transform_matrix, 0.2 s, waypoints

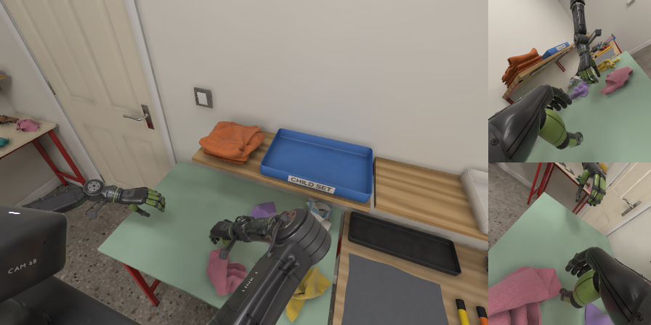R 462 -50 88, 1 5 -100, 23 97 5, 36, tips 15 21 124, 21 72 126, 4 72 125, -12 73 122, -28 75 109. L 454 234 158, 21 -45 -87, -36 79 -50, 60, tips 15 -9 124, 21 -84 125, 4 -84 125, -12 -85 121, -27 -87 109. Base. Camera 65 -306 923, 69 28 -67, 38 -92 0
right matrix: -0.973 0.230 0.012 0.462 0.230 0.972 0.046 -0.050 -0.001 0.048 -0.999 0.088; gripper: 0.036; thumb: 0.015 0.021 0.124; index: 0.021 0.072 0.126; middle: 0.004 0.072 0.125; ring: -0.012 0.073 0.122; little: -0.028 0.075 0.109
left matrix: -0.910 -0.356 0.214 0.454 -0.415 0.789 -0.452 0.234 -0.008 -0.500 -0.866 0.158; gripper: 0.060; thumb: 0.015 -0.009 0.124; index: 0.021 -0.084 0.125; middle: 0.004 -0.084 0.125; ring: -0.012 -0.085 0.121; little: -0.027 -0.087 0.109
base: 0.000 0.000 0.000

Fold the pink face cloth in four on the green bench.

right matrix: -0.982 0.187 0.005 0.464 0.187 0.982 0.035 -0.051 0.001 0.035 -0.999 0.042; ring: -0.013 0.072 0.122
left matrix: -0.910 -0.356 0.214 0.453 -0.415 0.789 -0.453 0.234 -0.008 -0.501 -0.866 0.158; ring: -0.013 -0.085 0.121; little: -0.028 -0.087 0.109
